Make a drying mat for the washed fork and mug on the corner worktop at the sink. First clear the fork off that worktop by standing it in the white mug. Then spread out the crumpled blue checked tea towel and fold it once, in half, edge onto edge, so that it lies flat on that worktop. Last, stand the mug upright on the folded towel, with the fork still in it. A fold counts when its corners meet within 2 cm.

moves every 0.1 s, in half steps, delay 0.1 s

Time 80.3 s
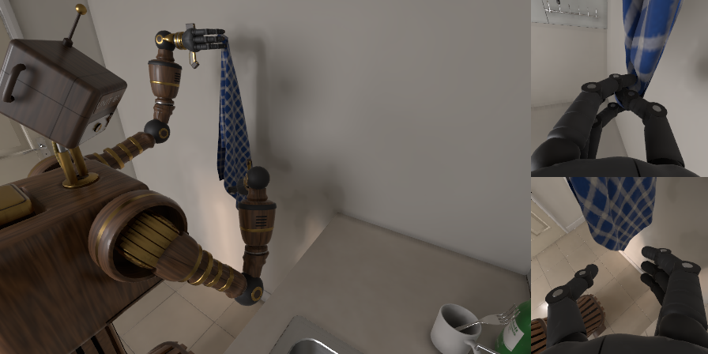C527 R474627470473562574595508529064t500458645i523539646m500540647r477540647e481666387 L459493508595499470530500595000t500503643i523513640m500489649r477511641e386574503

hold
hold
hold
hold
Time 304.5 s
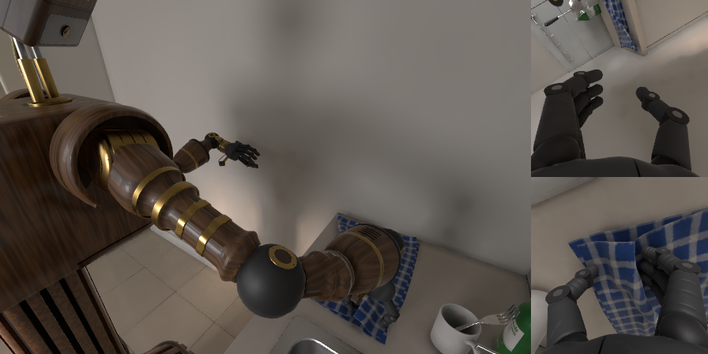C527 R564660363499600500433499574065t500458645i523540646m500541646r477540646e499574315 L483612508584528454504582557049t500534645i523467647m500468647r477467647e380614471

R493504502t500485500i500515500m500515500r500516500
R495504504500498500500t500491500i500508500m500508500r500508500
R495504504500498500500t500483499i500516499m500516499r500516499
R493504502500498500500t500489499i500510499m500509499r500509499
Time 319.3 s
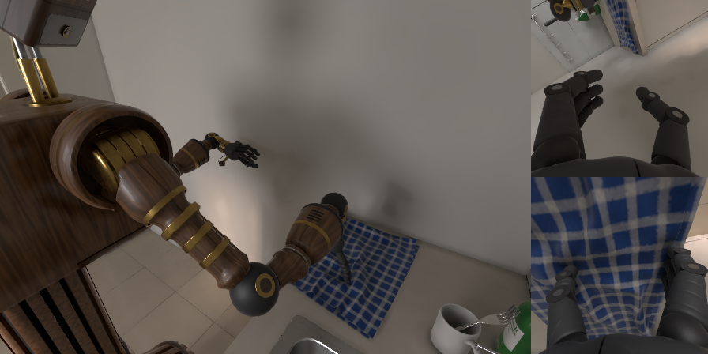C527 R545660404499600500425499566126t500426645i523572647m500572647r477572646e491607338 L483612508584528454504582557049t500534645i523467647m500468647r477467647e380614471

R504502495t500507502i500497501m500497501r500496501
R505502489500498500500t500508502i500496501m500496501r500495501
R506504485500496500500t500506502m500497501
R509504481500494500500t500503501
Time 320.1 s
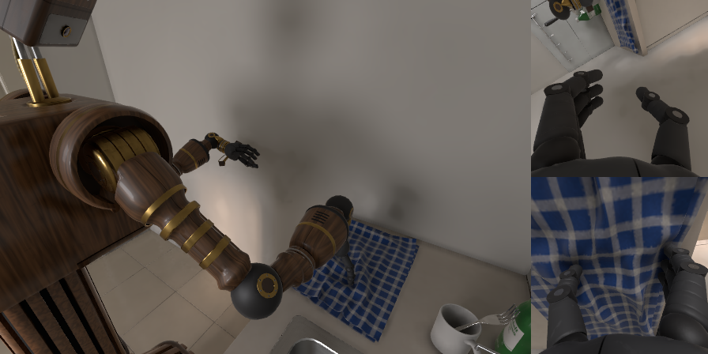C527 R548660398500600500421500561120t500432646i523570647m500570647r477569647e492602333 L483612508584528454504582556049t500534645i523467647m500468647r477467647e380614471

R512504477500492500500t500498499
R508504479
R509504481500496500500r500499500
R507504488
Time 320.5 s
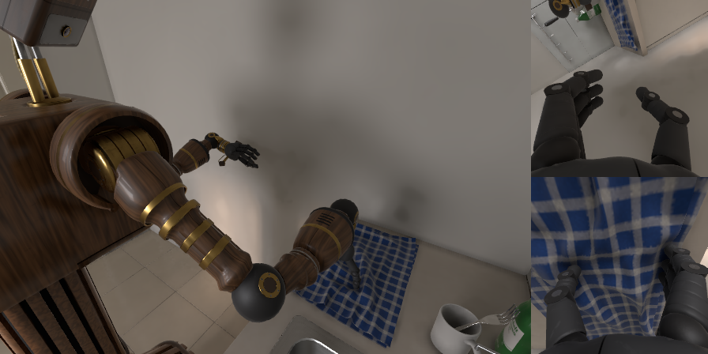C527 R550660394500600500418500558122t500431646i523570647m500570647r477569647e493599330 L483612508584528454504582556049t500534645i523467647m500468647r477467647e380614471

R504504491500498500500t500499500i500499500
hold
hold
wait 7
R501496498
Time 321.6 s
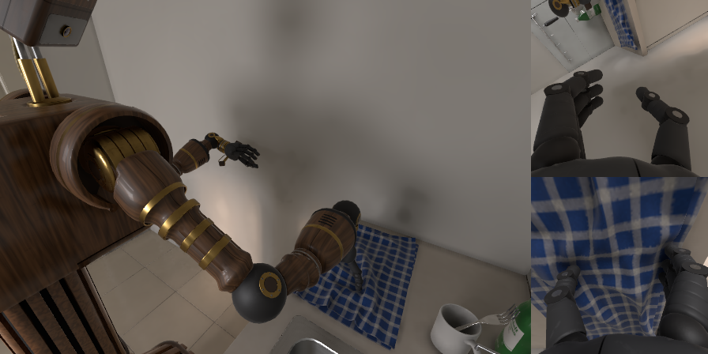C527 R550660393500600501418499557123t500430646i523571646m500571647r477569646e494599329 L483612508584528454504582556049t500534645i523467647m500468647r477467647e380614471

R501486498t500501500m500499500r500498501
R500468503t500503501i500498501m500498500r500497501
R497452510501500498500t500505501i500497501m500497500r500497501
R493442527505502494500t500511503i500494502m500494502r500494502
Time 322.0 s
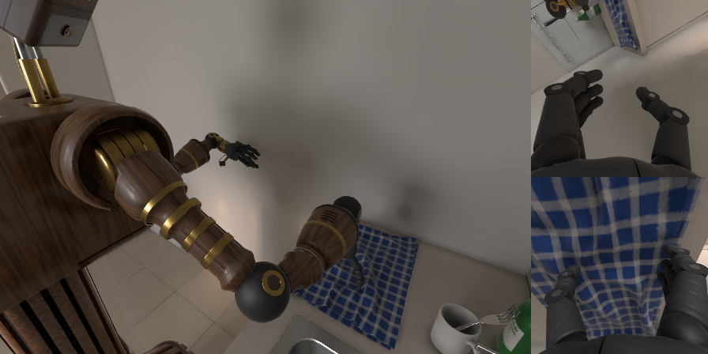C527 R551654394500600501418500557119t500432646i523569647m500568647r477567647e495595328 L484612508584528454504582557049t500534645i523467647m500468647r477467647e380614471

R486436547510506490500t500501499i500499499m500499499r500501499
R480436562515508486500t500502500i500499500m500499500r500499500
R472444572519508484500t500496498i500500499m500501499r500501499
R465456578522506484500t500498499
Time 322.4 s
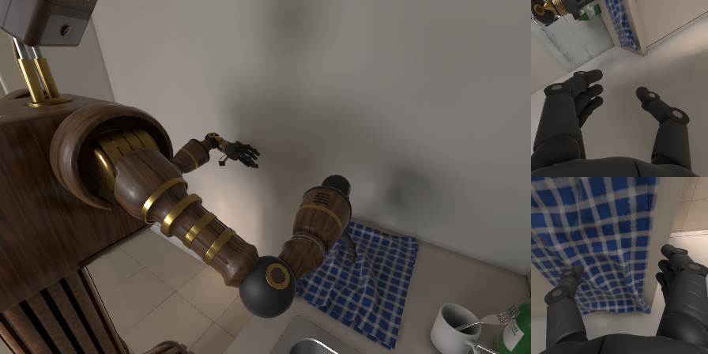C527 R546641407511599511421502561113t500435646i523566647m500566647r477565647e497592327 L483612508584528454504582557049t500534645i523467647m500468647r477467647e380614471

R460468585523504485500t500506501i500496501m500496501r500497501
R461482590521504485500t500503499i500496499m500497499r500497499
R462490593518504486500t500503499m500497499
R462488593518506486500i500497499m500498499r500498499
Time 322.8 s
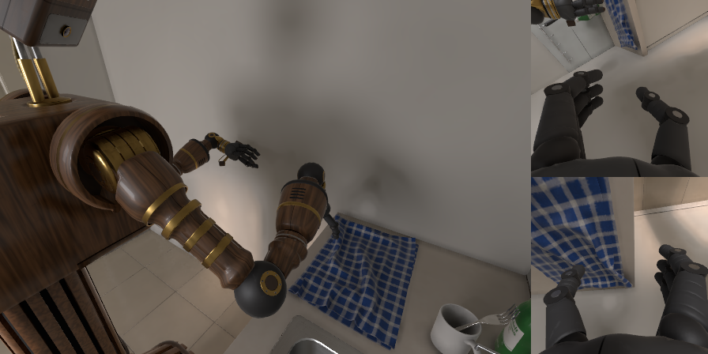C527 R538636427523594526423501564107t500438646i523562647m500563647r477562647e491606338 L483612508584528454504582557049t500534645i523467647m500468647r477467647e380614471

R461482590518506486500t500501499i500496500m500496500r500496500
R463476582515508489500m500495500r500496500
R465472571514508491500t500503500i500495500m500495500r500495500
R470472558510506493500t500503500m500495500r500496500
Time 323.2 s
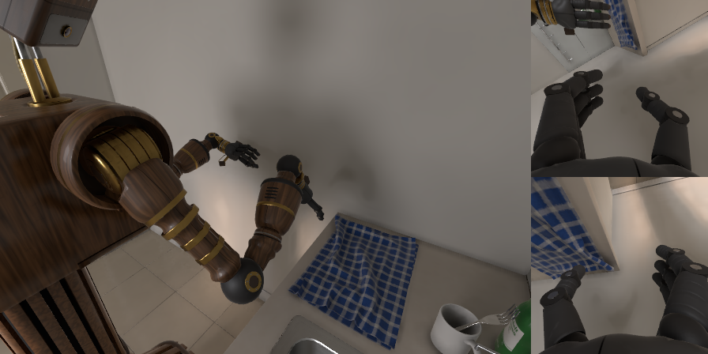C527 R530631446533588535427499569101t500439645i523558647m500558647r477558647e480621358 L483612508584528454504582557049t500534645i523467647m500468647r477467647e380614471

R477476542509506494500t500503500i500495500m500495500r500495500
R484484528507506498500t500503500i500497500
R491490516504504498500t500503500
Rt500504500
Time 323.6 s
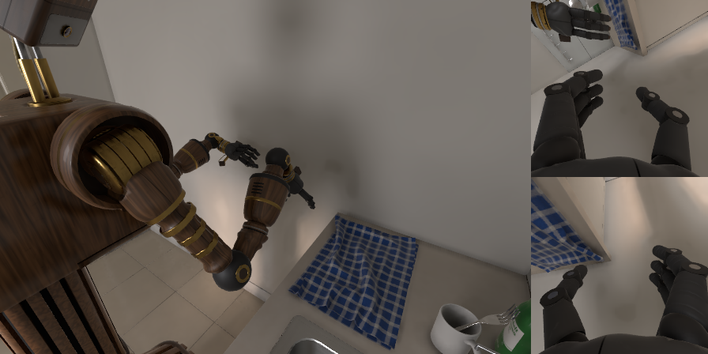C527 R527627453537585538430498572094t500442645i523554646m500554647r477554647e474625367 L483612508584528454504582556049t500534645i523467647m500468647r477467647e380614471

R497498500i500497500m500497500r500497500
Rt500502500i500499500m500499500r500499500
Rt500504500i500497500m500497500r500497500
R501500498i500496500m500496500r500496500
R510500497497498500500t500511500i500488500m500488500r500488500
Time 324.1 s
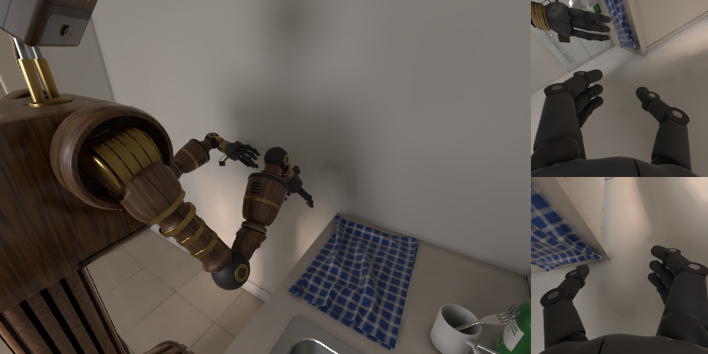C527 R526626454537585538430498572089t500445645i523552646m500552647r477552647e474625368 L483612508584528454504582556049t500534645i523467647m500468647r477467647e380614471

R520504493493498500500t500511500i500488500m500488500r500488500
R539510487484498501500i500488500m500488500r500488500
R560518479479496502500t500507500i500488500m500488500r500488500
R582522466472494504500t500505500i500494500m500494500r500494500
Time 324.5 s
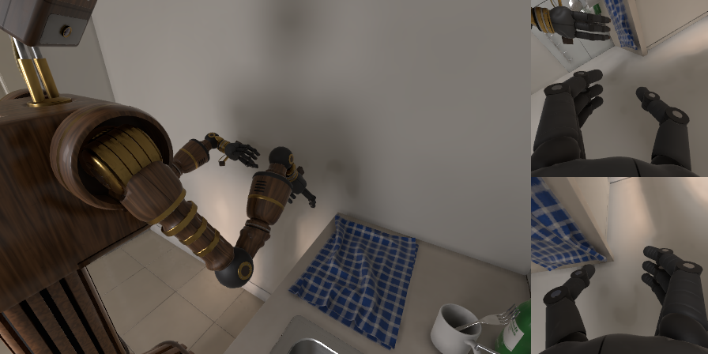C527 R533628451536588531429504570066t500455645i523539646m500539647r477539647e479622369 L483612508584528454504582557049t500534645i523467647m500468647r477467647e380614471

R599524449467492508500t500506500i500495500m500495500r500495500
R606518434467492511500t500511500i500496500m500496500r500496500
R605514424469494512500t500505500
R603508417471496513500
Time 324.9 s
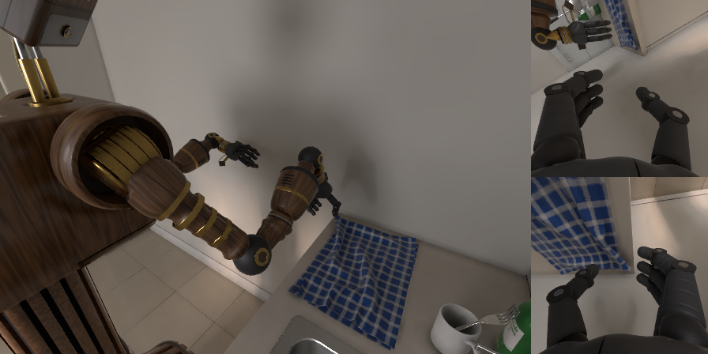C527 R555633438528595511424515563052t500463645i523533647m500532647r477532647e492611370 L484612508584528454504582556049t500534645i523467647m500468647r477467647e380614471

R598506410474498516500t500503500
R598512410479500515500t500511498i500495499m500495499r500495499
R597524415486502509500t500503500i500499500m500499500r500499500
R592544426489502502500t500505499i500497500m500497500r500497500
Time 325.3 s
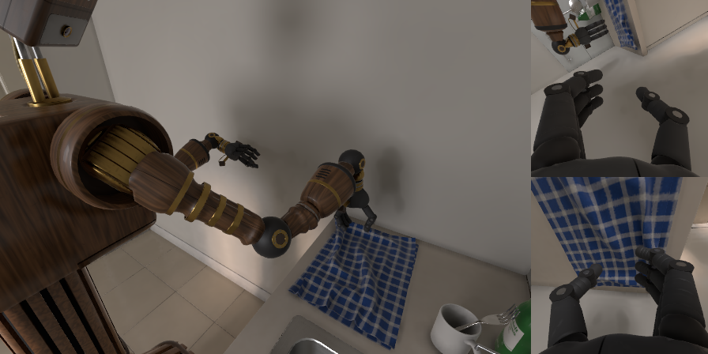C527 R577637419516599494421516560043t500468645i523529646m500529646r477529646e503598372 L483612508585528454504582557049t500534645i523467647m500468647r477467647e380614471

R584558440490500493500t500498500i500502500m500502500r500502500
R565556451491498491500
R546546461491498491500i500502500m500502500r500502500
R529532474494498491500
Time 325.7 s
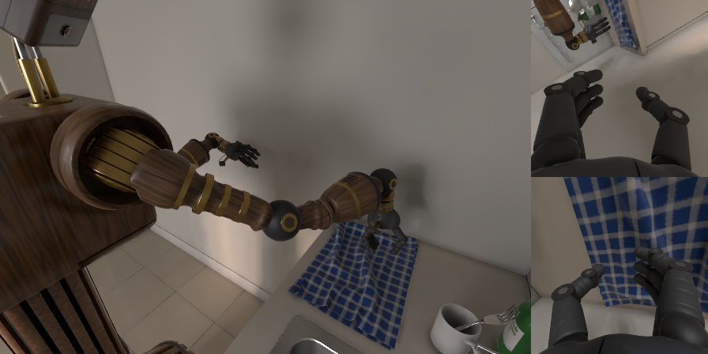C527 R594648405517598487421521558044t500469644i523530646m500530646r477530646e506591377 L484612508584528454504582557049t500534645i523467647m500468647r477467647e380614471

R516520485496498495500
R507510490
R501502498500500497500
hold
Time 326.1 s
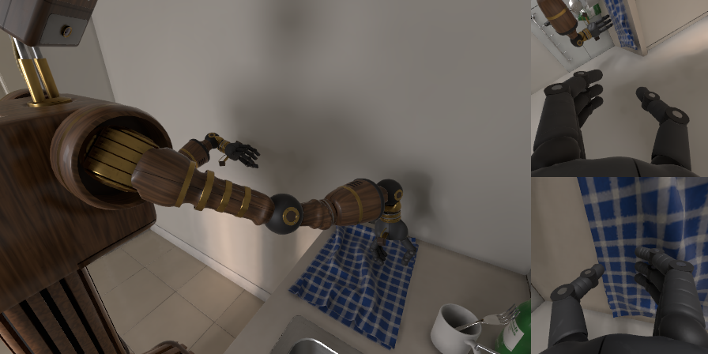C527 R597652402520597485422525557045t500468644i523530646m500530646r477530646e506591377 L483612508584528454504582557049t500534645i523467647m500468647r477467647e380614471

hold
R499514502
R499528502
R495526504
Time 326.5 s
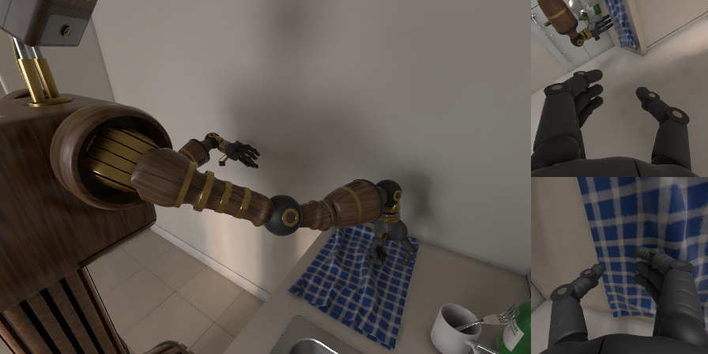C527 R597655402520597485422526557045t500468644i523530646m500530646r477530646e506591378 L483612508584528454504582557049t500534645i523467647m500468647r477467647e380614471

R490516507
R483508513
R477504518
R469500525
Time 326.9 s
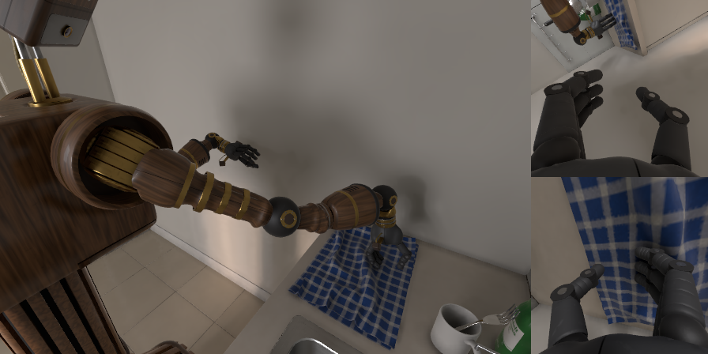C527 R594658404521597485422526557045t500468644i523530646m500530646r477530646e504595378 L483612508584528454504582557049t500534645i523467647m500468647r477467647e380614471

R462500529
R456500533
R455500534
R457500535
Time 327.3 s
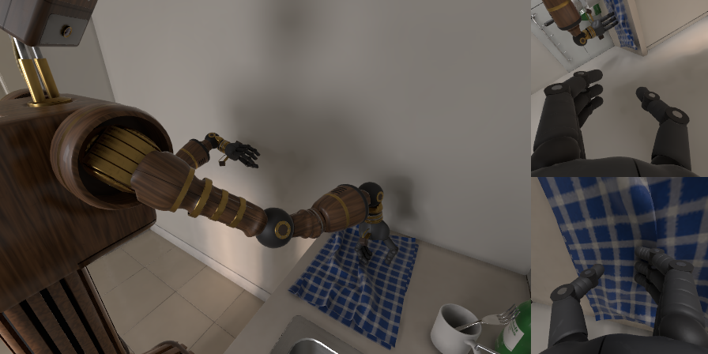C527 R586658411521597485422526557045t500468644i523530646m500530646r477530646e499602376 L483612508584528454504582556049t500534645i523467647m500468647r477467647e380614471

R457500535
R455500534
R456498533
R456500533
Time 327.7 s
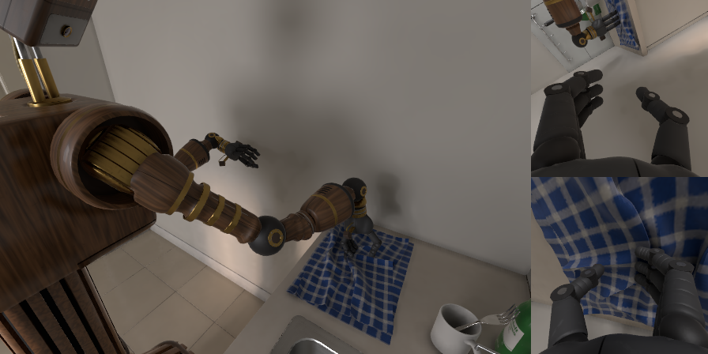C527 R576658419521597485422526557045t500468644i523530646m500530646r477530646e495607376 L483612508584528454504582556049t500534645i523467647m500468647r477467647e380614471

R459498532
R459498532
R463496530
R463498530
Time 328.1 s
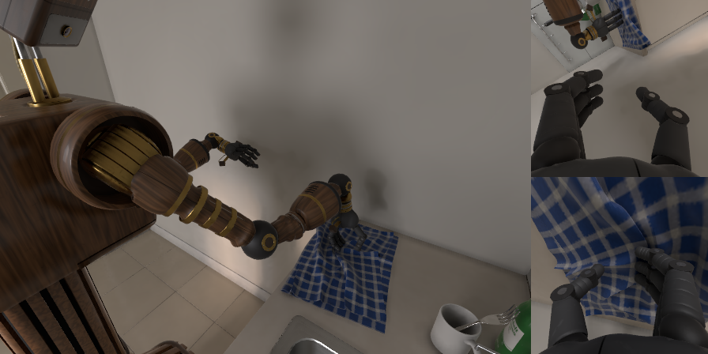C527 R567658426521597485422526557045t500468644i523530646m500530646r477530646e490611379 L483612508584528454504582557049t500534645i523467647m500468647r477467647e380614471

R464498528
R466498527
R468498524
R471498523
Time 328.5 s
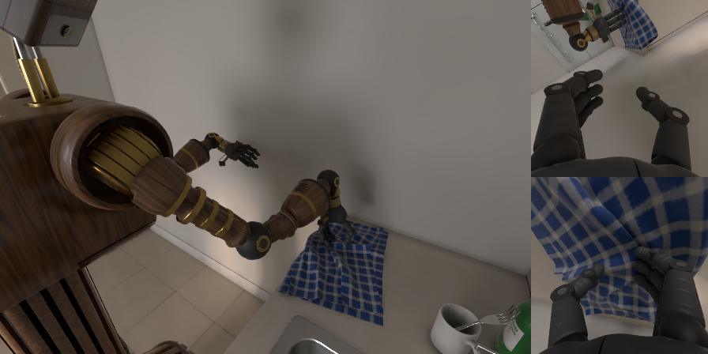C527 R559657432521597485422526557045t500468644i523530646m500530646r477530646e486614382 L483612508584528454504582556049t500534645i523467647m500468647r477467647e380614471

R475494521
R473484520
R474472518
R473460520
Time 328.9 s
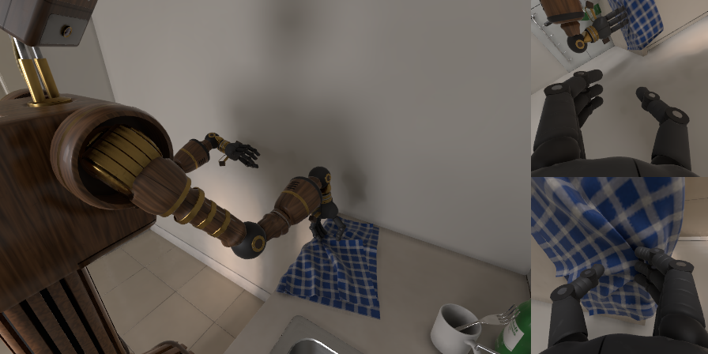C527 R553655437521597485422526557045t500468644i523530646m500530646r477530646e483616385 L483612508584528454504582556049t500534645i523467647m500468647r477467647e380614471

R469452522
R469450522
R473454520
R481466513
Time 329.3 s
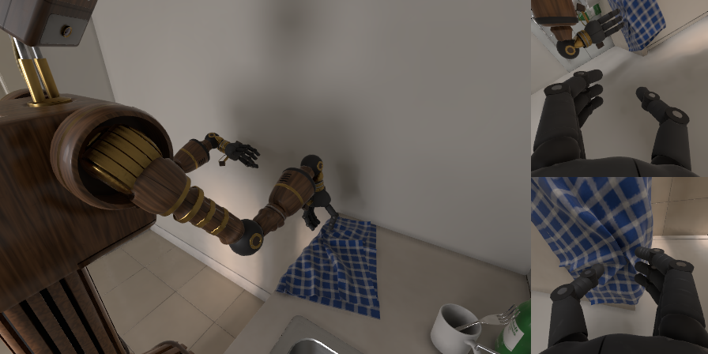C527 R547645442521597485422526557045t500468644i523530646m500530646r477530646e482616389 L483612508584528454504582556049t500534645i523467647m500468647r477467647e380614471

R490478507
R495490504
hold
hold
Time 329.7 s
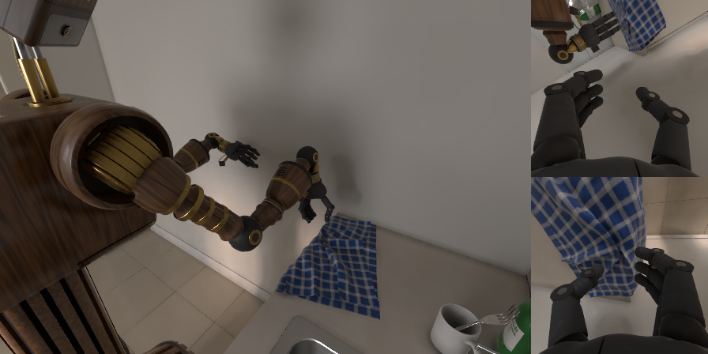C527 R544641443521597485422526557045t500468644i523530646m500530646r477530646e481616391 L483612508584528454504582556049t500534645i523467647m500468647r477467647e380614471

hold
R505496504502506497500t500504500i500496500m500495500r500495500
R512492507508512493500
R523488512515522489500i500496500
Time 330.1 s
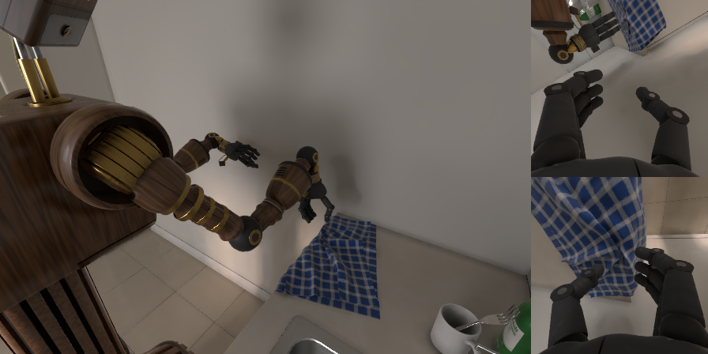C527 R545640444522597486424526560042t500469644i523529646m500529646r477528646e482615391 L483612508584528454504582556049t500534645i523467647m500468647r477467647e380614471

R536484519523534482500t500501500i500499500m500499500r500499500
R550476527531546478500t500508498i500496499m500496499r500496499
R560470534541556475500t500502500i500499500m500499500r500499500
R567462537552564473500t500508498i500496499m500496499r500496499
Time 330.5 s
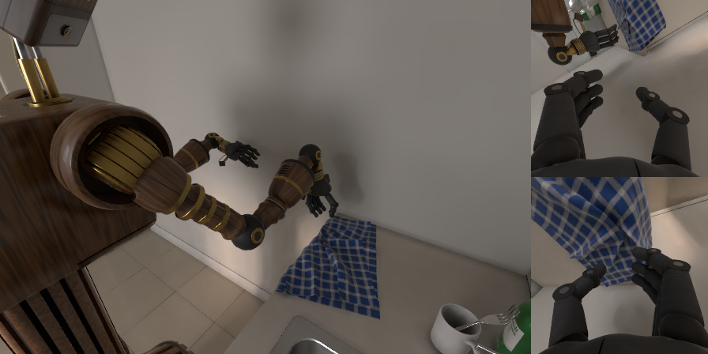C527 R555636449533594497449520584033t500473644i523525646m500525646r477525646e485613391 L483612508584528454504582557049t500534645i523467647m500468647r477467647e380614471

R572458538559568474500t500501500i500500501m500500501r500500501
R571460535563570479500t500498501m500501501r500501501
R570468529566570484500
R566490518569568491500m500501500r500501500
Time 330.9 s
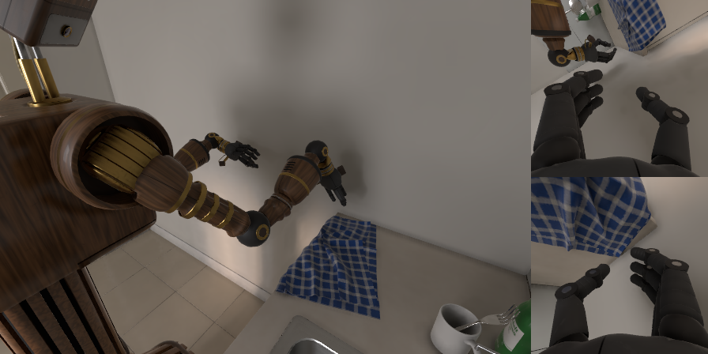C527 R571628458552584515501483598031t500475644i523525647m500524647r477524647e488610390 L483612508584528454504582557049t500534645i523467647m500468647r477467647e380614471

R562516506568568498500t500499501
R559544491566568504500
R554562480566568508500
R547568473563564509500
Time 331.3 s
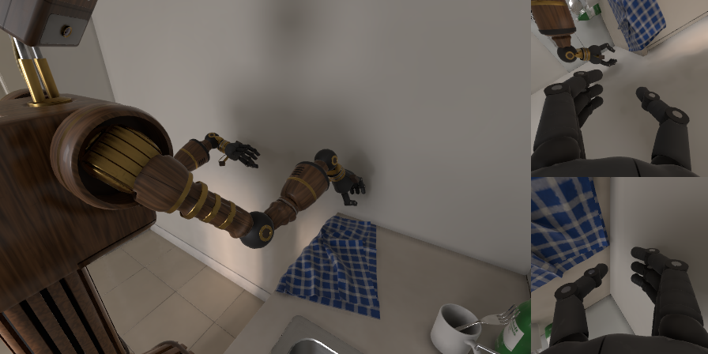C527 R585633459562574525547440564034t500473645i523525647m500525647r477525647e490610385 L483612508584528454504582556049t500534645i523467647m500468647r477467647e380614471

R537564470556556509500
R528554471547544507500
R522544474538534506500
R516542482526522504500
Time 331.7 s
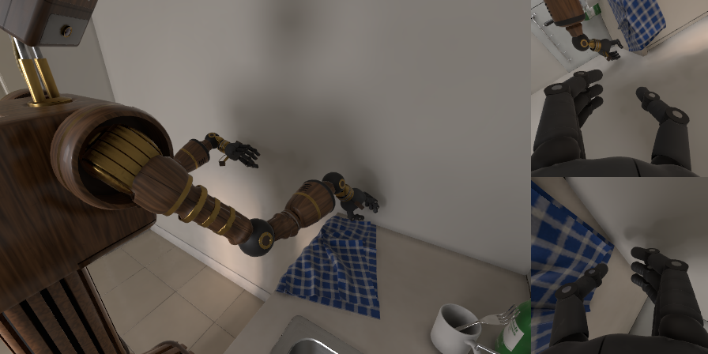C527 R593646453568568527567427514034t500474645i523525647m500525647r477525647e489612380 L483612508584528454504582557049t500534645i523467647m500468647r477467647e380614471

R511542488515514503500
R505536494
R500528497
R500520497
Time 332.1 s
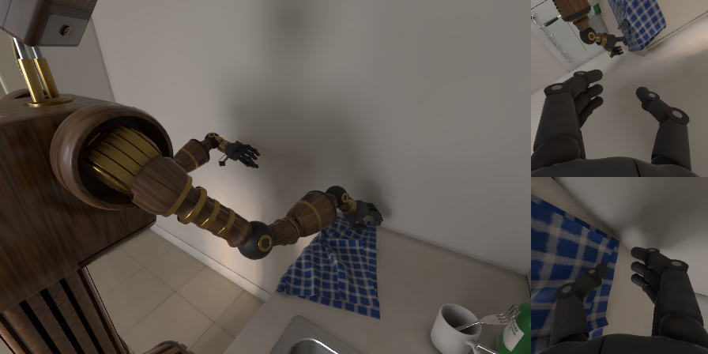C527 R596654451569567528570428500034t500474645i523525647m500525647r477525647e489612380 L484612508584528454504582557049t500534645i523467647m500468647r477467647e380614471

R500512497
R500506500
R500504500
R501502498500500500500t500497500
